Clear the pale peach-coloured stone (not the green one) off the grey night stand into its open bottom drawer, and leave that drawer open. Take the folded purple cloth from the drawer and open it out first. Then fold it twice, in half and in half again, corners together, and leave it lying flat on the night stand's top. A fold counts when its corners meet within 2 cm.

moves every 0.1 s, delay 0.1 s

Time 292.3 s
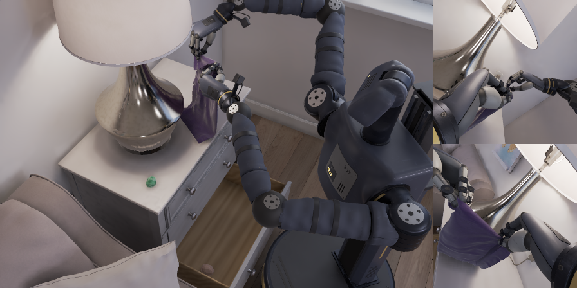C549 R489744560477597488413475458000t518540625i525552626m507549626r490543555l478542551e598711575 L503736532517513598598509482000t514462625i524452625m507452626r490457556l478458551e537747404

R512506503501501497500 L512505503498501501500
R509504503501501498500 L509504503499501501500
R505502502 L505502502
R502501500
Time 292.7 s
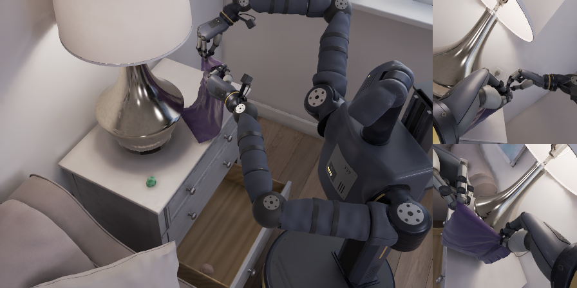C549 R494747562482598491411480460000t518540625i525552626m507549626r490543555l478542551e602709573 L508739534519516597597510479000t514462625i524452625m507452626r490457556l478458551e537748405

hold
hold
hold
hold
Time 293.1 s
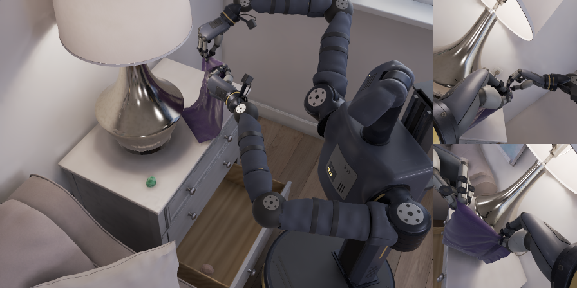C549 R495747562482598491411480460000t518540625i525552626m507549626r490543555l478542551e603709573 L509739534519516597597510479000t514462625i524452625m507452626r490457556l478458551e537748405

hold
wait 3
L501500499
hold
hold
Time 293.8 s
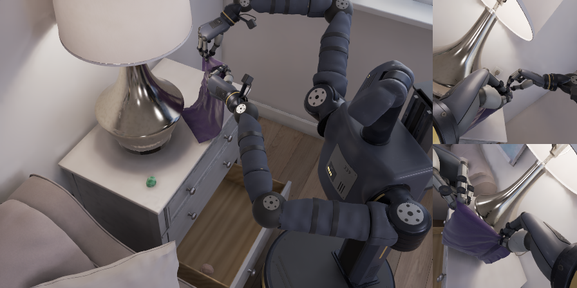C549 R495747562482598491411480460000t518540625i525552626m507549626r490543555l478542551e603709573 L509739534519516597597510479000t514462625i524452625m507452626r490457556l478458551e537748405

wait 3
Le500494498
Re500501501
Le500487499
L500500500499500500500
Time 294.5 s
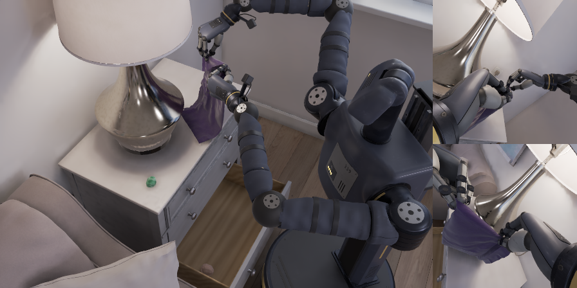C549 R495747562482598492411480460000t518540625i525552626m507549626r490543555l478542551e603709573 L509739534519516597597510479000t514462625i524452625m507452626r490457556l478458551e537747405

R501499501 L500499500
R503500501501501499500 L502501500e500497500
R505501501 L503501500e500498500
R507501501 L505500500
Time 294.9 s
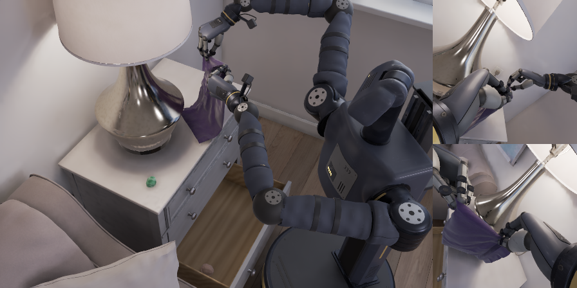C549 R495747562482598492410481460000t518540625i525552626m507549626r490543555l478542551e603709573 L509739534519517597597510479000t514462625i524452625m507452626r490457556l478458551e537743404

R509501503500501499500 L506501501
R511502503 L506502502
R510503503501500499500 L506502501
R508502502501500499500 L506501501
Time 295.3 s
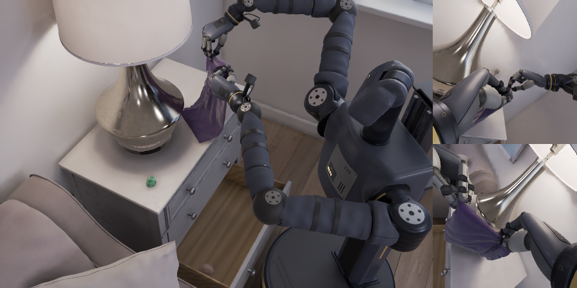C549 R499748563483598493410482461000t518540625i525552626m507549626r490543555l478542551e606709572 L511740535519517597597510479000t514462625i524452625m507452626r490457556l478458551e537744405

R505501502
R503500501 L502500500e500493500
Le500492499
hold
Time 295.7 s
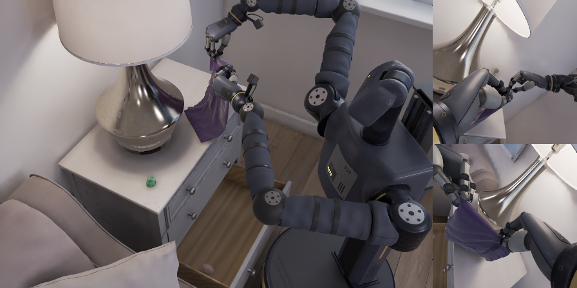C549 R502748564484599493409483461000t518540625i525552626m507549626r490543555l478542551e608709571 L513740535519517597597510479000t514462625i524452625m507452626r490457556l478458551e537744405

R500500500
hold
R500500500500501500500
hold
hold
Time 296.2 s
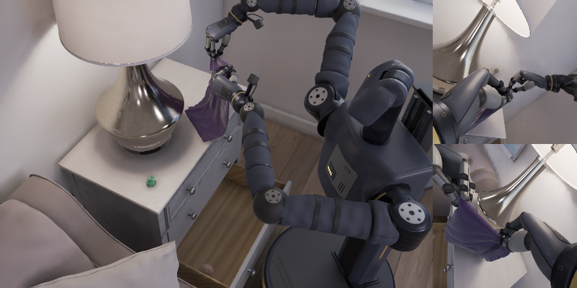C549 R502748565484599494409483462000t518540625i525552626m507549626r490543555l478542551e609708571 L513740535519517597597510479000t514462625i524452625m507452626r490457556l478458551e537743405

hold
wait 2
R500495499500500499500 L500496498500500499500
R500490497499500498500 L500490497
R500482495498502497500e495495499 L499480495500498498500
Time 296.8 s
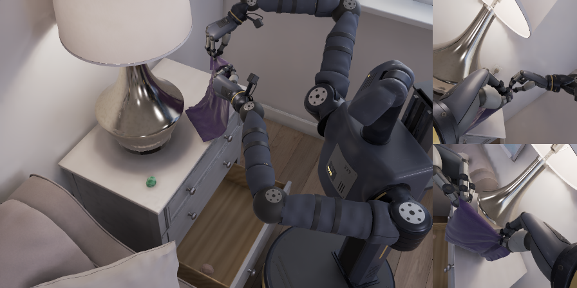C549 R502747564485599493409484462000t518540625i525552626m507549626r490543555l478542551e608708571 L513739535519517597597509479000t514462625i524452625m507452626r490457556l478458551e537742405

R499475493497503496500e493491497 L498472492499497497500
R499471491495503495500 L499466491499497495500
R499471489494503493500 L499465490500497495500
R500480488492502493500 L499471491499498496500
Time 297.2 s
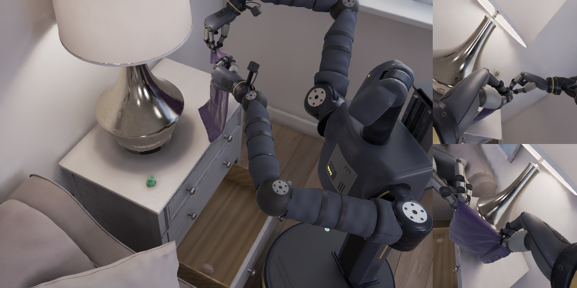C549 R502736561492599488406488467000t518540625i525552626m507549627r490543555l478542551e606704569 L512726531516517597599503483000t514462625i524452625m507452626r490457556l478458551e538730402

R501491488490502494500 L499480492497498496500
R502498489487501494500 L499485493495499497500e511465495
R503501490486500495500 L500487494494500498500e514464496
R504502489485500495500 L499488494494500498500e515466498
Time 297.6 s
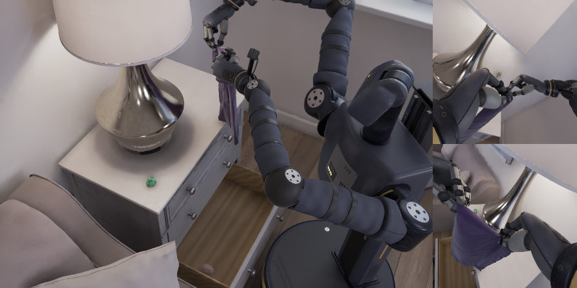C549 R502732555501596471405492470000t518540625i525552626m507549627r490543555l478542551e602701569 L512718528515521597599498485000t514462625i524452625m507452626r490457556l478458551e542716400

R504502487485500495500 L499489494495500498500e515469499
R503503487485500495500 L499490494495500498500
R503504487485500494500 L500491494494500498500
R504505486486500495500e499505503 L499492495494500498500
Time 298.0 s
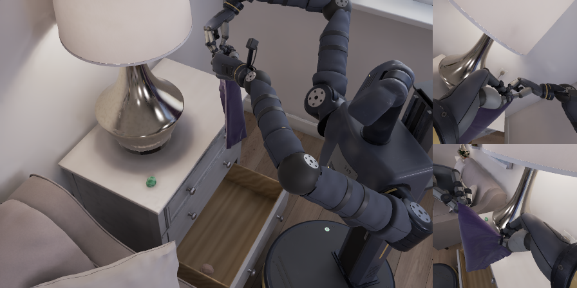C549 R504733549508586450404493472000t518540625i525553626m507549627r490543555l478542551e601706572 L511714525516528595599493486000t514462625i524452625m507452626r490457556l478458551e548703399

R504507486486500495500e501500500 L500493495494500498500e508488501
R504508485485500495500e500498499 L500494496494500498500e506492501
R504509486486500495500e500499499 L501495497495500499500
R504510488488500496500e500503501 L501498498495500499500
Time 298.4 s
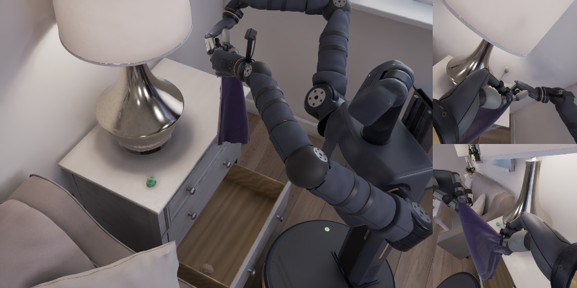C549 R506736542514572432404494473000t518540625i525553626m507549627r490543555l478542551e600706572 L511711524516536592599489487000t514462625i524452625m507452626r490457556l478458551e552697400

R503509490490500497500 L500499499496500498500
R502506492493500497500
R501504495496500498500e499498499 L500499499498500500500
R501503497 L500499499499500500500
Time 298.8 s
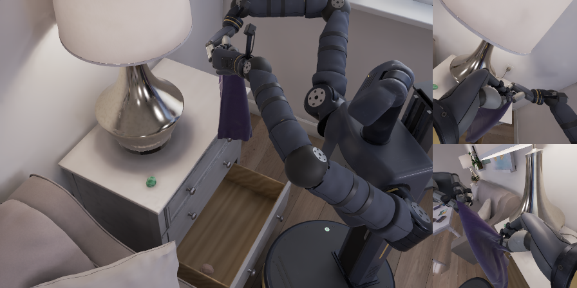C549 R507739537517562423404495474000t518540625i525553626m507549626r490543555l478542551e600708573 L511711523517540590598487487000t514462625i524452625m507452626r490457556l478458551e551698400

hold
hold
hold
hold
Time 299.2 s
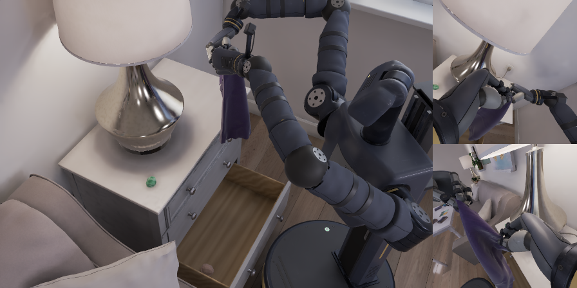C549 R507739537518561423404495474000t518540625i525553626m507549626r490543555l478542551e600707572 L511711523517541590598487487000t514462625i524452625m507452626r490457556l478458551e551698401

hold
hold
hold
hold
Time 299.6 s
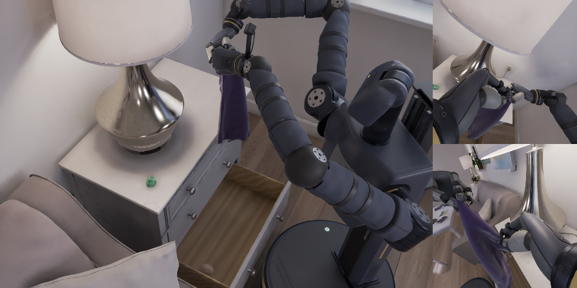C549 R507739537518562423404495474000t518540625i525553626m507549626r490543555l478542551e600707572 L511711523517541590598487487000t514462625i524452625m507452626r490457556l478458551e551698401

hold
hold
hold
hold
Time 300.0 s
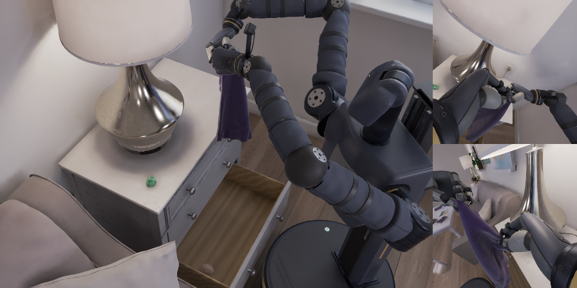C549 R507739537518562423404495474000t518540625i525553626m507549626r490543555l478542551e600707572 L511711523517541590598487487000t514462625i524452625m507452626r490457556l478458551e551698401

hold
hold
hold
hold
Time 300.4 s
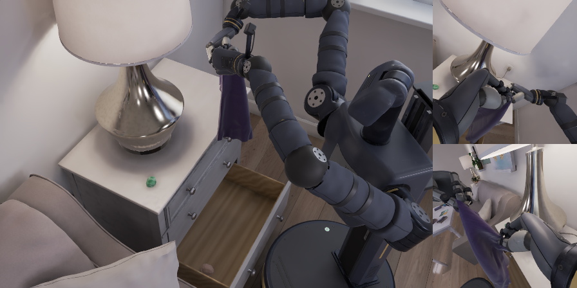C549 R507739537518562423404495474000t518540625i525553626m507549626r490543555l478542551e600707572 L511711523517541590598487487000t514462625i524452625m507452626r490457556l478458551e551698401

hold
hold
hold
hold
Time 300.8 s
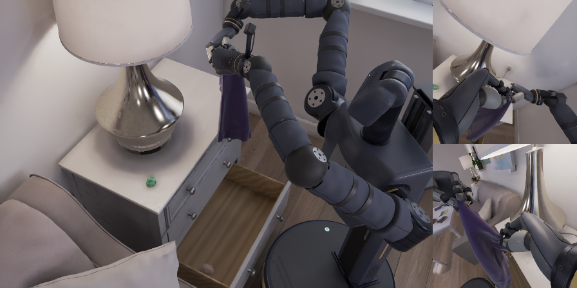C549 R507739537518562423404495474000t518540625i525553626m507549626r490543555l478542551e600707572 L511711523517541590598487487000t514462625i524452625m507452626r490457556l478458551e551698401

hold
hold
hold
hold
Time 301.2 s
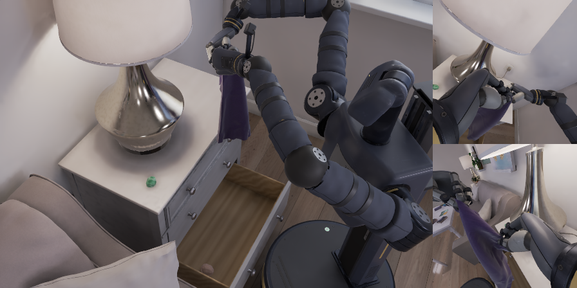C549 R507739537518562423404495474000t518540625i525553626m507549626r490543555l478542551e600707572 L511711523517541590598487487000t514462625i524452625m507452626r490457556l478458551e551698401

hold
Rt499518493
Rt499510496i498496499m499498497r500499502l500499501
Rt498491499i500514501m500516500r500499504l501499503
Rt497473500i500524500m500527501r500497507l501498507
Rt498469500i501527499m500530500r500499505l500499505
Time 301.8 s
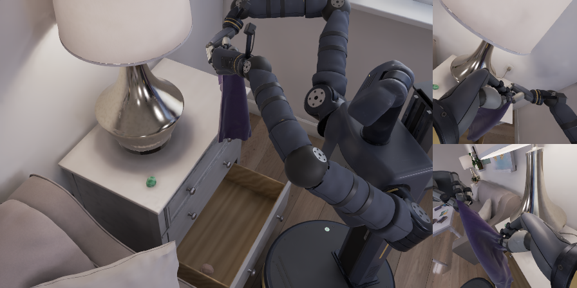C549 R507739537518562423404495474000t517540624i524555627m506552626r490542557l478541552e600707572 L511711523517541590598487487000t514462625i524452625m507452626r490457556l478458551e551698401

Rt499479500i499518499m500520499
Ri499509499r500500502l500500502
Rr500500502
Rr500500502
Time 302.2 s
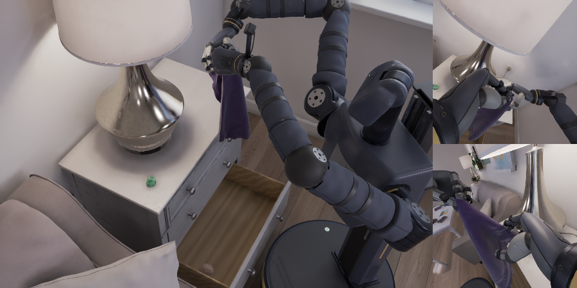C549 R507739537518562423404495474056t515511625i524582626m507582626r490541563l478540557e600707572 L511711523517541590598487487000t514462625i524452625m507452626r490457556l478458551e551698401

Rr500500502l501500501
hold
Rl500500501
R500499500
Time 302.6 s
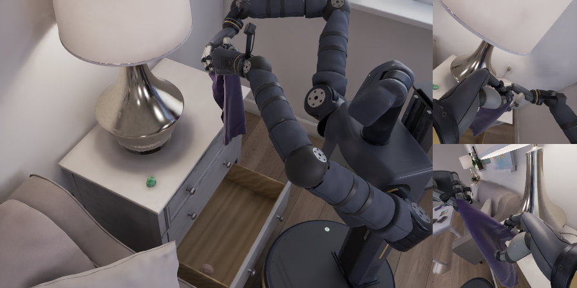C549 R507739537518562423404495474058t515510625i524583626m507583626r490541565l479540559e600707572 L511711523517541590598487487000t514462625i524452625m507452626r490457556l478458551e551698401

R498498507497500499500
R496496515495500499500
R494496520493500498500e489504504 L500500500
R494496521492500497500e486500502
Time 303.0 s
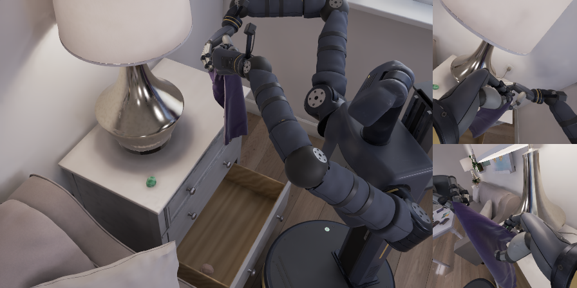C549 R507738540518558421403495474058t515510625i524583626m507583626r490541565l478540559e599709573 L511711523517541590598487487000t514462625i524452625m507452626r490457556l478458551e551698401

R494500519491499497500e484504504
R494503516491499497500
R493508513491499496500
R493512510490498496500
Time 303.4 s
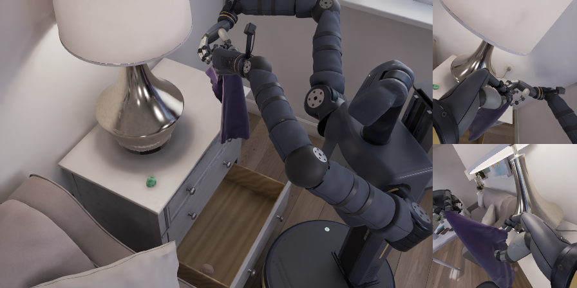C549 R504738548521547414403496474058t515510625i524583626m507583626r490541565l478540559e592711575 L511711523517541590598487487000t514462625i524452625m507452626r490457556l478458551e551698400

R493514508490498496500
R493514507490498496500
R494514507490498496500
R494515507490498496500
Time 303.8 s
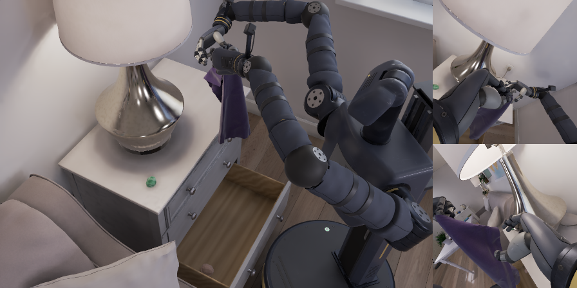C549 R501743552526532409404498472058t515510625i524583626m507583626r490541565l478540559e585718578 L511711523517541590598487487000t514462625i524452625m507452626r490457556l478458551e551698400

R493515507490498496500
R493515507490498495500
R495512506492498496500
R497509504494498497500
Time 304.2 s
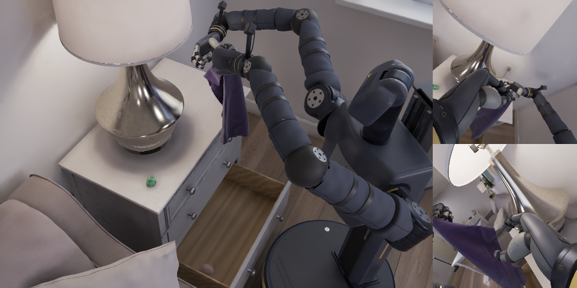C549 R498749556530515406405499469058t515510625i524583626m507583626r490541565l478540559e577726580 L511711523517541590598487487000t514462625i524452625m507452626r490457556l478458551e551698400

R498505502
R499501500499500500500
hold
hold
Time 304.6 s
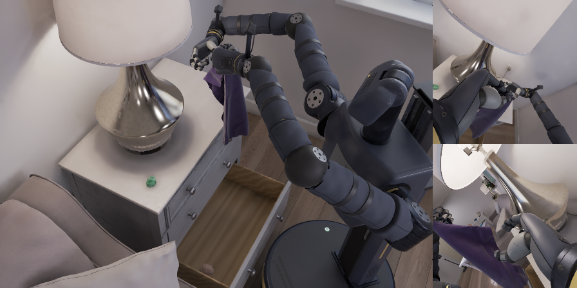C549 R497751557532509406405500468058t515510625i524583626m507583626r490541565l478540559e574729580 L511711523517541590598487487000t514462625i524452625m507452626r490457556l478458551e551698401

R501500500
hold
hold
hold
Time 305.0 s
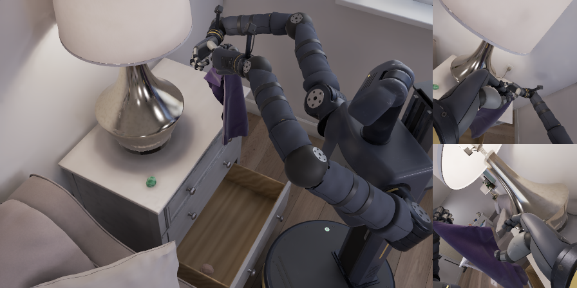C549 R497751557532509406405500468058t515510625i524583626m507583626r490541565l478540559e574729580 L511711523517541590598487487000t514462625i524452625m507452626r490457556l478458551e551698401

hold
hold
hold
hold
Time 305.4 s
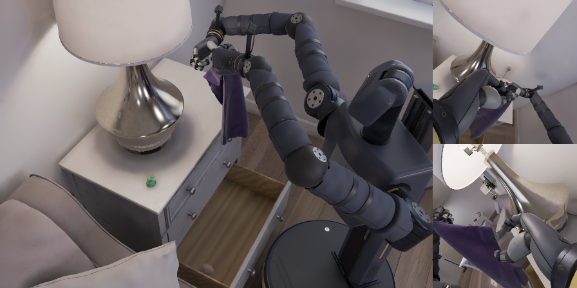C549 R497751557532509406405500468058t515510625i524583626m507583626r490541565l478540559e574729580 L511711523517541590598487487000t514462625i524452625m507452626r490457556l478458551e551698400

hold
hold
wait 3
R500503499501498500500 L502499500
R501506499502497501500 L505499501500501500500
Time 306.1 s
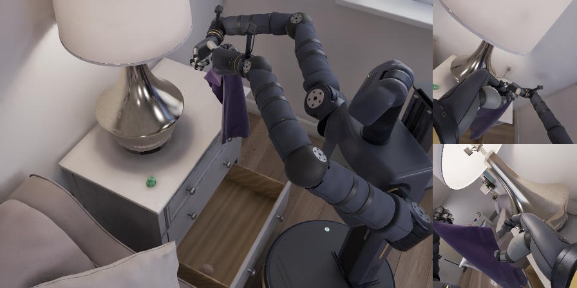C549 R497751557532509406405500468058t515510625i524583626m507583626r490541565l478540559e574729580 L511711523517541590598487487000t514462625i524452625m507452626r490457556l478458551e551698400

R502512497503495502500 L508498502500503500500
R503517495505492503500 L511497503500504500500e503496500
R504522493507490503500 L514497504500505500500e506492501
R506526491508489504500 L516497505500506500500
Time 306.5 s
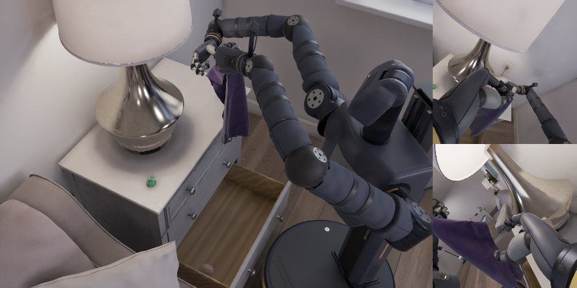C549 R498757556539515409408499460058t515510625i524583626m507583626r490541565l478540559e571732580 L515710524521541589598486484000t514462625i524452625m507452626r490457556l478458551e552697401

R507526488508487505500 L515498504500506500500
R506525487508487505500 L512498503500506500500e500501501
R507523486507489504500 L509498502500504500500e502498501
R509522484507491504500 L508498502500503500500e502497501
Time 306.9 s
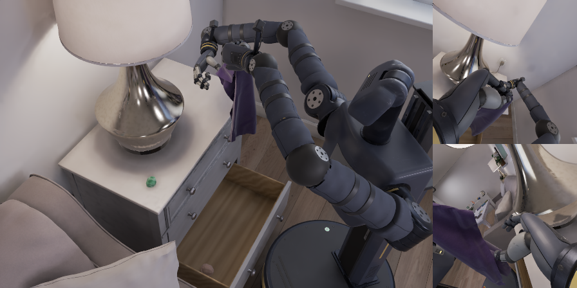C549 R502769551554528421417499444058t515510625i524583626m507583626r490541565l478540559e567738580 L521709526528541587596487475000t514462625i524452625m507452626r490457556l478458551e552697401

R510521482506491505500 L508498502500503500500e502497501
R511520480505492505500 L507499501e502497501
R511520478505492505500 L505499501500502500500e503497501
R512518476505492505500 L505499501500502500500e502497501
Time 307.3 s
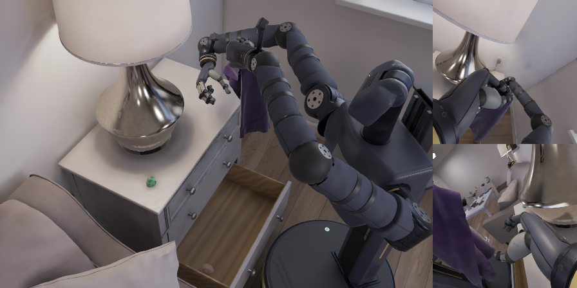C549 R506779544562539431426499433058t515510625i524583626m507583626r490541565l478540559e566738580 L525708527532541586595487471000t514462625i524452625m507452626r490457556l478458551e553695401

R512517474505492505500 L504499501500502500500
R512516474505492505500 L504499501500502500500
R511514476504494504500 L502500500500502500500
R510510480503495503500
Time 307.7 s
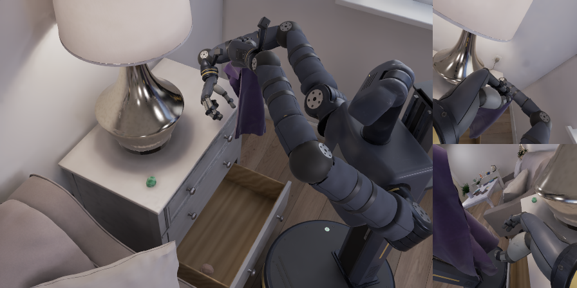C549 R512787533567548443435500424058t515510625i524583626m507583626r490541565l478540559e566738580 L526708527534541585594487469000t514462625i524452625m507452626r490457556l478458551e554695401

R507506486502496503500 L501499500500501500500
R504503491501498502500 Le503497500
R502502495
hold
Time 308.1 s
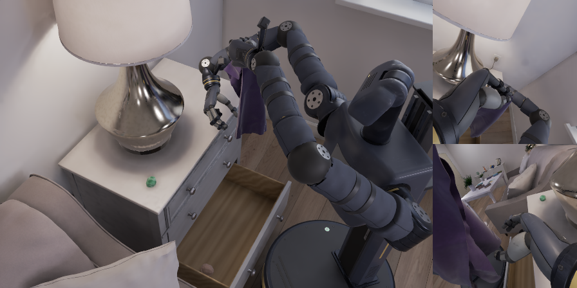C549 R515791527568552449440500420058t515510625i524583626m507583626r490541565l478540559e567737580 L527708527536541584593486467000t514462625i524452625m507452626r490457556l478458551e553696402

hold
hold
hold
R500499500
